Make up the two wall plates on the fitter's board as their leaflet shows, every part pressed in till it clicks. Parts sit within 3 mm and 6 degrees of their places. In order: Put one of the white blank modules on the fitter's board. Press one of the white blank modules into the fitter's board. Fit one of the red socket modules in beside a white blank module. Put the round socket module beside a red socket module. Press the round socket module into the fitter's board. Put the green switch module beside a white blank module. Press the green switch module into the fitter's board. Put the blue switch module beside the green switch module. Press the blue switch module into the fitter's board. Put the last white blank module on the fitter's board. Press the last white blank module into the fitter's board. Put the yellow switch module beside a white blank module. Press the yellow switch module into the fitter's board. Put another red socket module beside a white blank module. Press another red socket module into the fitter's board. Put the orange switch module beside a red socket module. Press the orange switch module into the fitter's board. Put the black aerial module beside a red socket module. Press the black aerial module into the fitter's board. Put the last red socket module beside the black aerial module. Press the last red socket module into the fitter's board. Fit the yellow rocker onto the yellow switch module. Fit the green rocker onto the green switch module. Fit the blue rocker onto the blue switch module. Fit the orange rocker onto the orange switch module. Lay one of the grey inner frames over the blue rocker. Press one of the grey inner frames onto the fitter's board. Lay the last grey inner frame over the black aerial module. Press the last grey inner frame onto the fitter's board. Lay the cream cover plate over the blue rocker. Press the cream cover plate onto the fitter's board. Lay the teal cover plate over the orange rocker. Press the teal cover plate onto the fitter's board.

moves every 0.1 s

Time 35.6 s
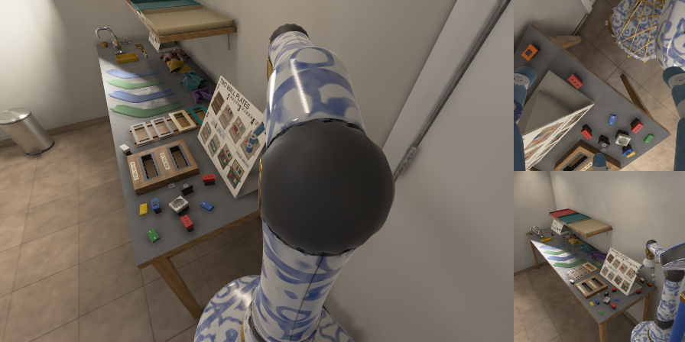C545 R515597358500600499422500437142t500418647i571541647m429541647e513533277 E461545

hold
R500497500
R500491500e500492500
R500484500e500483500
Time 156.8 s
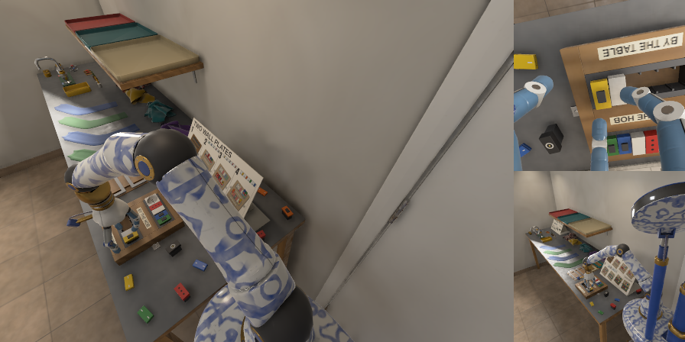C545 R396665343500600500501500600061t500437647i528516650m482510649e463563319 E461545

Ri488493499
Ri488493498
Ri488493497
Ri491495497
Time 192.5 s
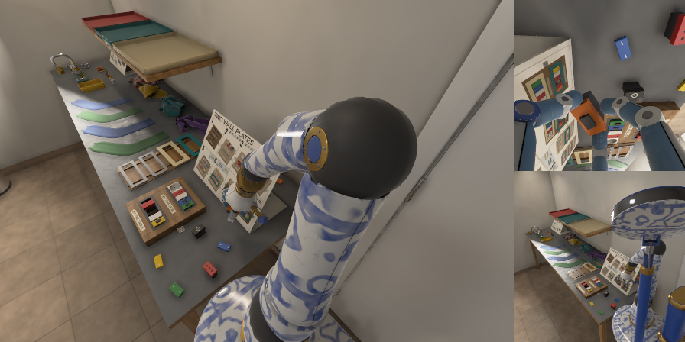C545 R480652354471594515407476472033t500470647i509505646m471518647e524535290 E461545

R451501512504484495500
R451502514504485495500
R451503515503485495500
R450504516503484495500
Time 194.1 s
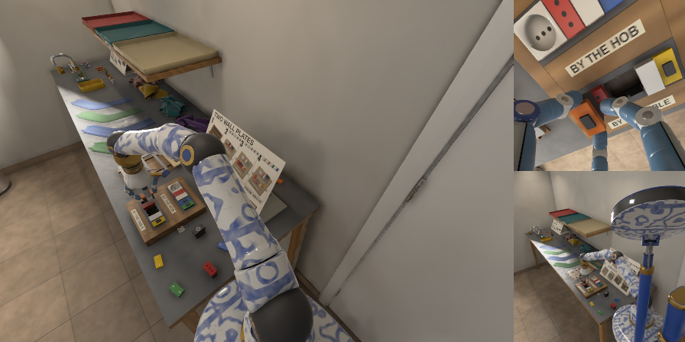C545 R400666380496600503463502407033t500470647i509505646m471518647e472580340 E461545

R486504506500496500500
hold
hold
hold
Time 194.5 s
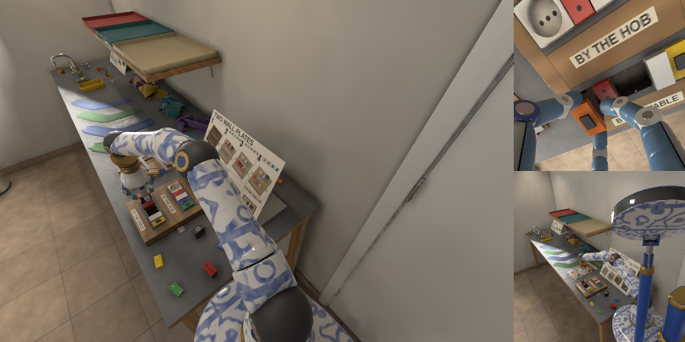C545 R397667381496600503465502406033t500470647i509505646m471518647e468585340 E461545

hold
hold
R499503499500498499500
R497506499
R497508499
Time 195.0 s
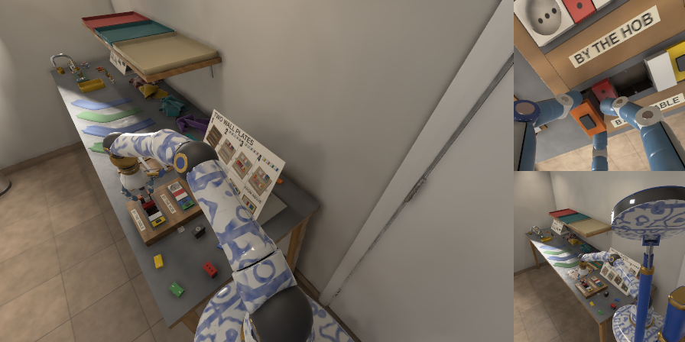C545 R397668381497600503467502406033t500470647i509505646m471518647e467586340 E461545

R499508499
R500509500
R500509500
R500505500
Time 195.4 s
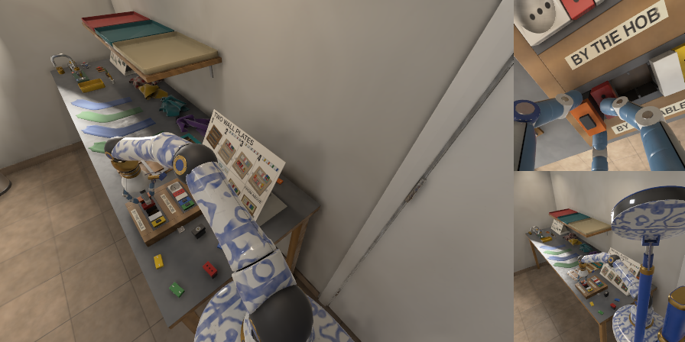C545 R396672381497600503467502406033t500470647i509505646m471518647e467588340 E461545

hold
Rt500499500m504495499
hold
Rt500494500m496503500
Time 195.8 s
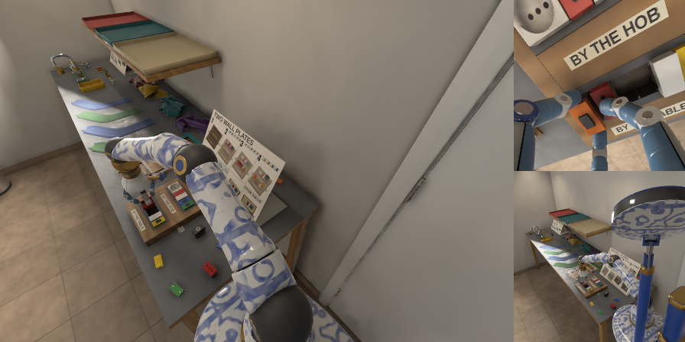C545 R396672381497600503467502406033t500468647i508504646m471517647e467588340 E461545

Ri500501501m496503500
Rt500496499i499501501m496503500
R500501501500499500500t500494500m496503500
Rt500496500i499502501m498501500
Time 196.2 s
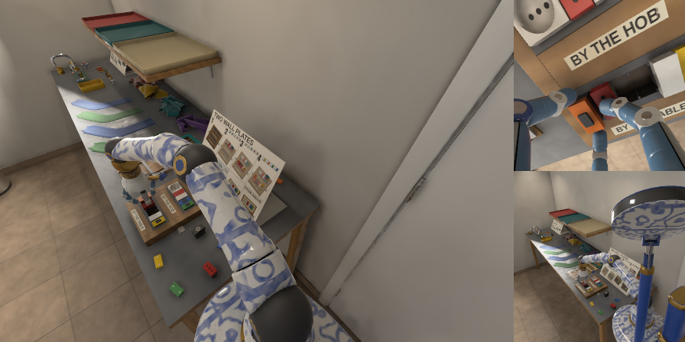C545 R396672381497600503468502405040t500462646i508504646m467520647e467588340 E461545

Rt500498500
Ri500502501
Rt500501500
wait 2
R499494500500499500500
R499488501500496500500
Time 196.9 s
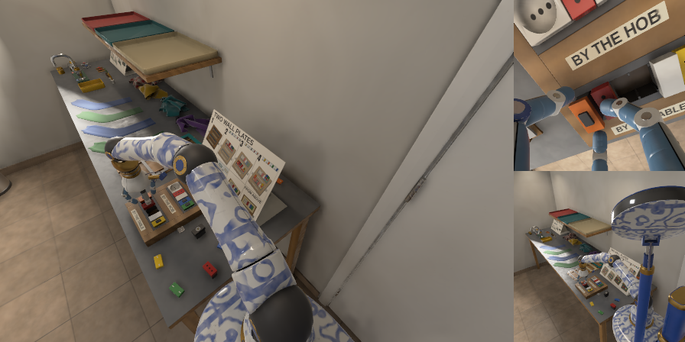C545 R396671381497600503468502405043t500461647i508506647m466521647e467588340 E461545

R499489501500491500500t500499500
R499494501500486500500t500498500m499500500
R499497501501483499500
R500498500501482499500
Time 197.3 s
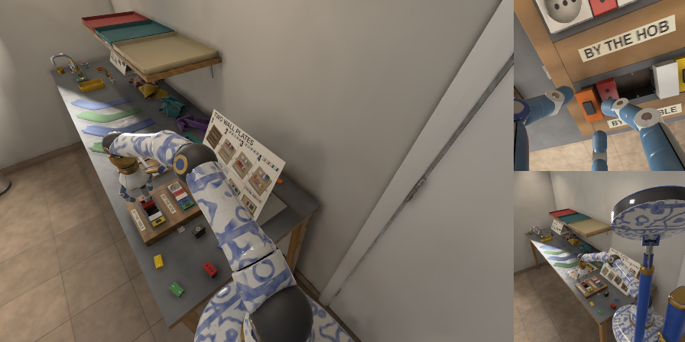C545 R396668382497600503487503401044t500460647i508507647m466520647e467587340 E461545

R499498500500482499500m499500500
R499498501500483500500
R499498501500483500500
R499497501500482499500e500506502
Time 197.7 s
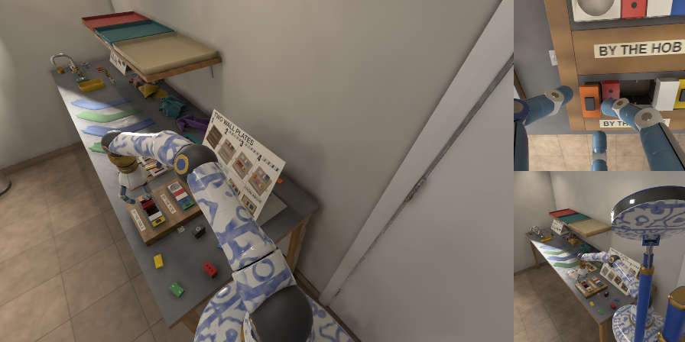C545 R396667382497600502515503401045t500459647i508507647m465520647e467589341 E461545

R499497501500482499500
R499498501500483499500
R499498501500483500500
R498498501500482500500
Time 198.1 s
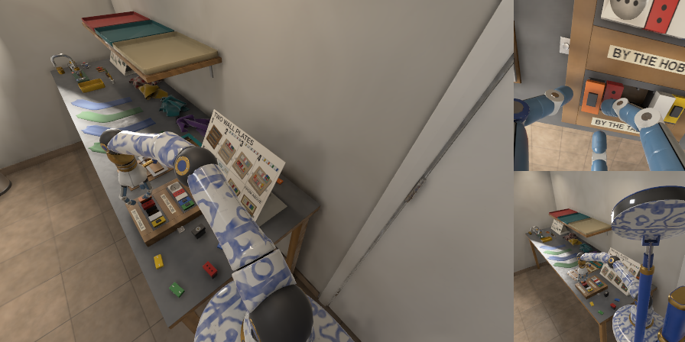C545 R395666382497600501541502409045t500459647i508507647m465520647e466591341 E461545

R499498501500482499500
R499498500500482499500
R499497501500482500500
R499497501500483500500
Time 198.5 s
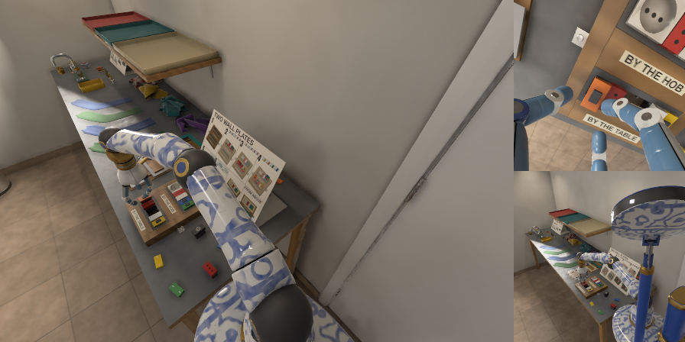C545 R394665383498600500565502424045t500459647i508507647m465520647e465592341 E461545

R499498501501483499500
R499498501501483499500
R499498501500486499500
R499500498499488499500e500512504
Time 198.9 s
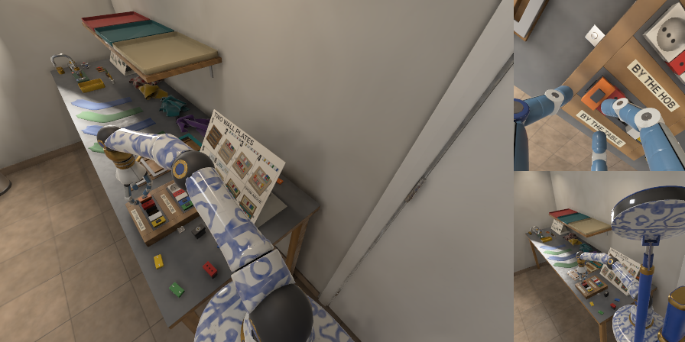C545 R394664383499600500581501442045t500459647i508507647m465520647e464594341 E461545

R498501497499489499500e505525510
R499500500500491500500e507537514
R502499504e505537511
Re502523505
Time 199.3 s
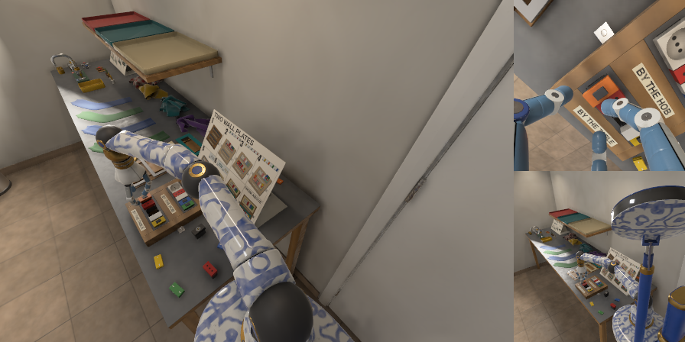C545 R393664383499600500588501453045t500459647i508507647m465520647e466607345 E461545

hold
hold
R500500500
hold
R500499500500501500500
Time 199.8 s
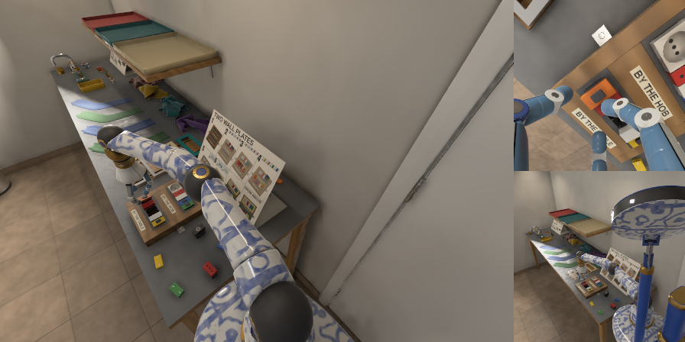C545 R394664383499600500588501453045t500459647i508507647m465520647e466609346 E461545

R500499500500505500500
R500500500500509500500
R500500501500513500500
R500500501500516500500
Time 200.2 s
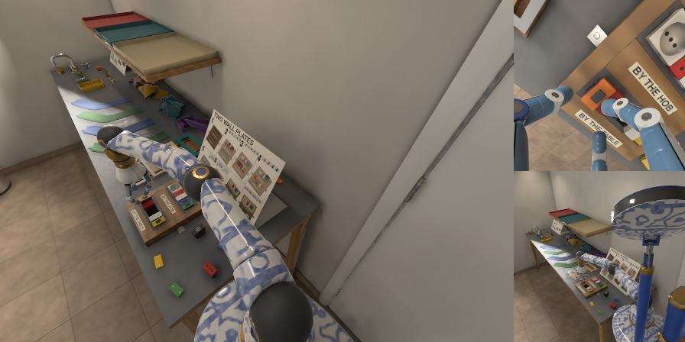C545 R394664383499600500583501444045t500459647i508507647m465520647e466609346 E461545

R500500501500518500500
R500500501500518499500
R500500501500518499500
R499499501500518500500
